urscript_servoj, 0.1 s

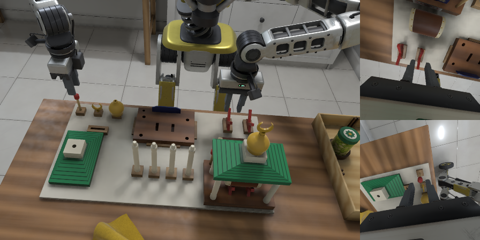R joints 85 88 -88 122 -92 87 -56, 329 -376 123, 0 0 -100, -100 0 0, 29. L joints 98 33 -107 120 -90 76 -93, 347 89 103, 0 0 -100, 0 -100 0, 26. Torso joints 375. Base. Camera 925 -79 701, -65 2 -76, -4 100 6
servoj([1.4783, 1.5410, -1.5369, 2.1302, -1.6054, 1.5250, -0.9812]) # right
rq_move(187) # right
servoj([1.7170, 0.5715, -1.8592, 2.0995, -1.5734, 1.3287, -1.6278]) # left
rq_move(196) # left
set_torso([0.375])
set_base([0.000, 0.000, 0.0000])

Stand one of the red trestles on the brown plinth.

servoj([1.4791, 1.5411, -1.5362, 2.1303, -1.6044, 1.5262, -0.9811]) # right
servoj([1.6879, 0.5628, -1.8889, 2.0933, -1.6181, 1.2982, -1.6170]) # left
